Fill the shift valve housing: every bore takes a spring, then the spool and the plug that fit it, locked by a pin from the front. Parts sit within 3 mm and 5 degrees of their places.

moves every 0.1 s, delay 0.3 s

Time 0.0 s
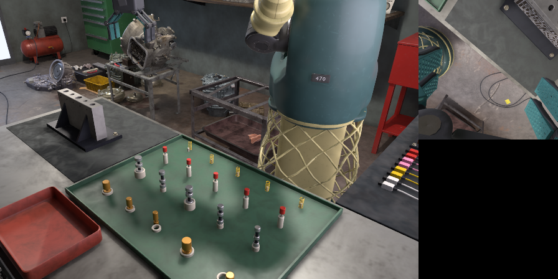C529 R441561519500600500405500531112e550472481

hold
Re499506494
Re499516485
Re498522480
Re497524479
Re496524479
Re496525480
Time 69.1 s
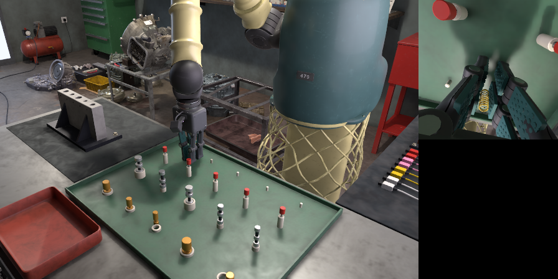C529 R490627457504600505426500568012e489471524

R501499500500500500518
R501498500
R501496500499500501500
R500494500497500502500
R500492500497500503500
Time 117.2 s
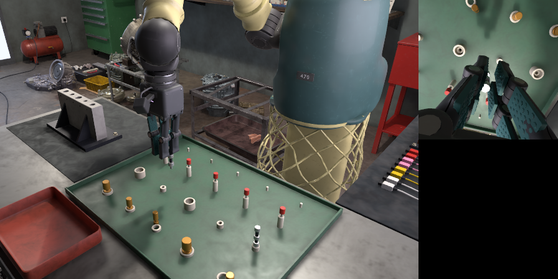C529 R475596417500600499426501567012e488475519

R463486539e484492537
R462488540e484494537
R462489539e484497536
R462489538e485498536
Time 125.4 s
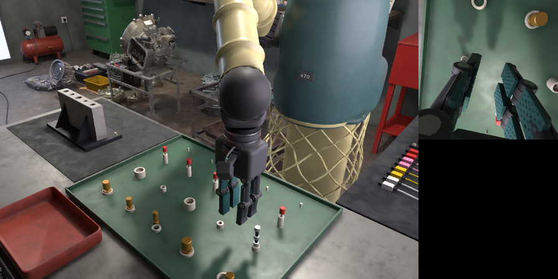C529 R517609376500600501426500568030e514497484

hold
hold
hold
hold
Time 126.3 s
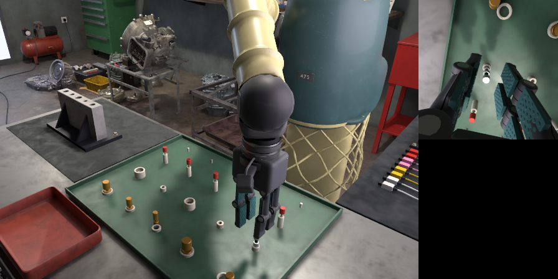C529 R523610370500600500426500568030e518502479

R500503500
hold
hold
R500500500500500500470
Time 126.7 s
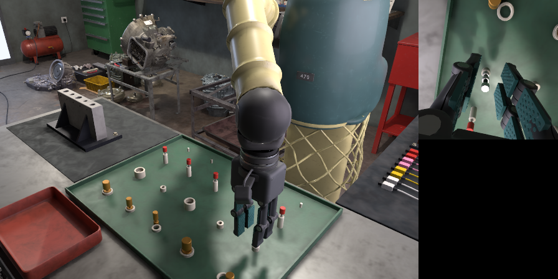C529 R523615370500600500426500568030e518504478

hold
R500501500
hold
R501498500
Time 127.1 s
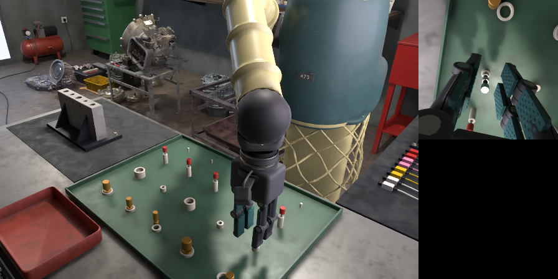C529 R522616370500600500426500568025e518504478

R501493500
R500486500
R499479501
R499476501
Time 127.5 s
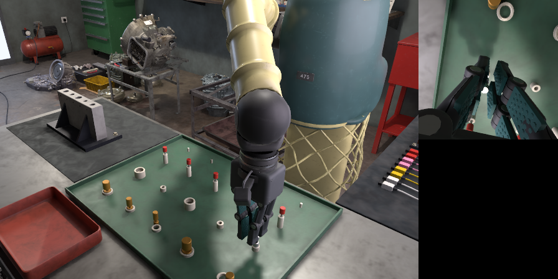C529 R523615370500600500426500568010e518504478

R500478501
R500484500
R500489500
R500494500
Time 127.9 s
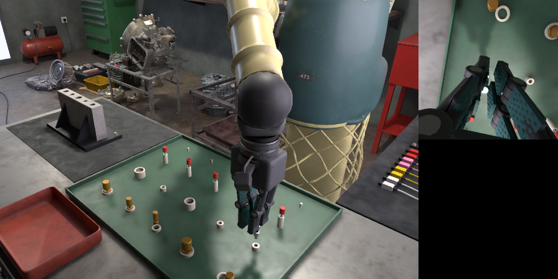C529 R522608370500600500426500568010e519500480

hold
hold
hold
R497500504
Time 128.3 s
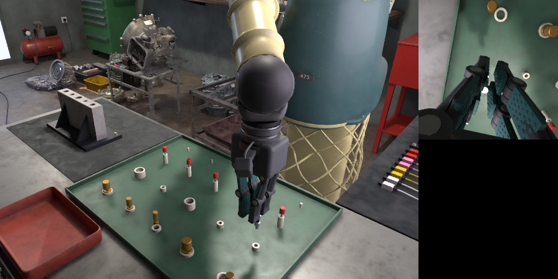C529 R522602370500600500426500568010e519498481

R493500508e491495505
R485499516e486490511
R477498524e482485517
R469497533e477480524
R463496538e474478527
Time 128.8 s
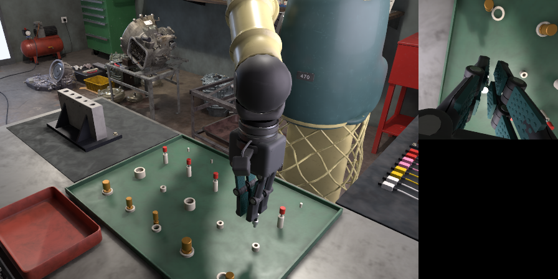C529 R521602372500600500426500568010e518497482

R461495538e473480528
R462494536e474483528
R462491536e476483530
R461487538e477482532
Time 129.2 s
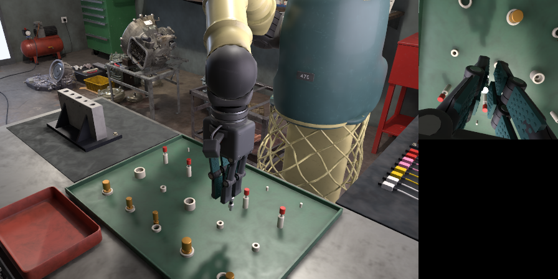C529 R508602385500600499426501568010e508489492

R461486538e477483533
R462488538e478486533
R462490539e478487534
R462490540e478488535
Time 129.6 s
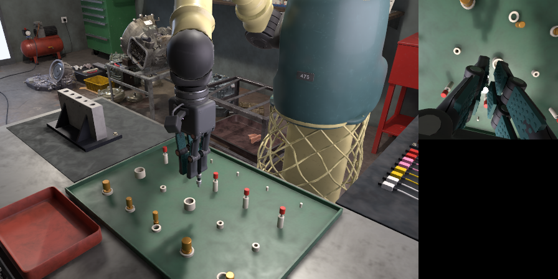C529 R491598401500600499426501568010e497480506

R462490540e479489535
R462491540e480491536
R461489538e481493535
R460488538e482494536
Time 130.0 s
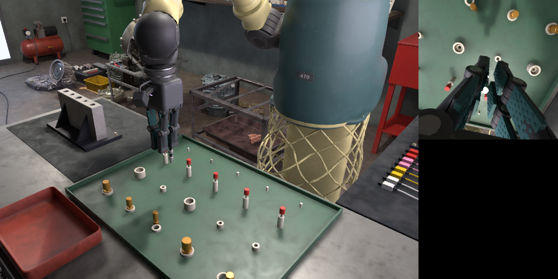C529 R474593418500600499426501568010e487474521

R462487540e483494538
R464487542e485494539
R463487540e486495538
R462488539e486498536
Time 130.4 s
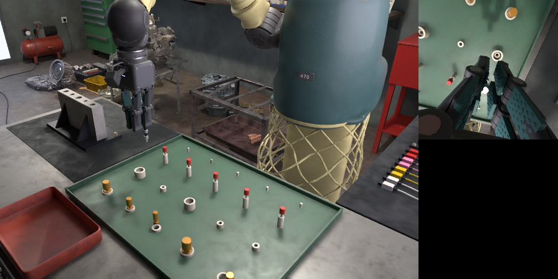C529 R457589435500600499426501567010e478471538

R461490537e486500534
R461493537e486503533
R460496538e486505532
R460499538e486506531
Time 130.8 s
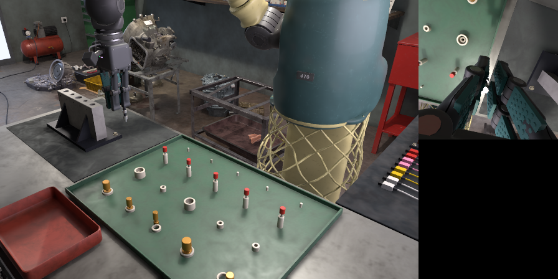C529 R441584453501600499426501567010e471469555

R461500538e486506530
R462501539e487507530
R467500537e490507529
R472500534e493506526
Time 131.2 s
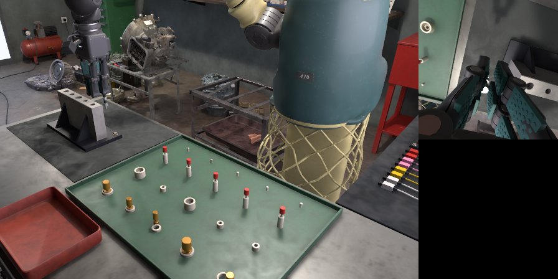C529 R423582470501600499426501567010e465471570

R476501528e494506519
R480502520e494506513
R486504513e495505507
R492505508e497503504
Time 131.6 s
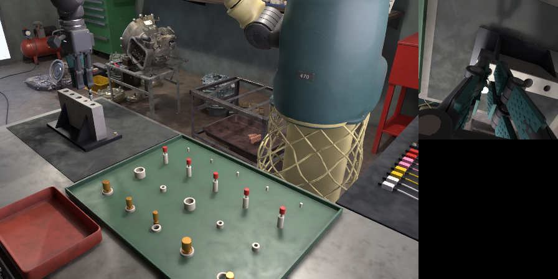C529 R408582486501600499426501567010e460475583

Re499502501
R500500501
hold
hold
